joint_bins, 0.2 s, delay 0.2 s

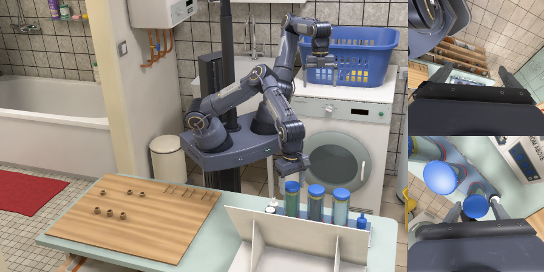R joints -46 71 -73 70 47 76 166, 577 -104 163, 0 0 -100, -2 -100 0, 70. L joints -32 -31 -16 116 -24 89 -19, 248 282 352, 16 -11 -98, 56 83 0, 110. Torso joints 588. Base. Camera 1698 -949 1125, -80 37 -47, 46 89 -8

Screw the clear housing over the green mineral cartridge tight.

124 122 124 116 124 144 121 163 128 128 128 128 128 128 128 255 128 128 128 128
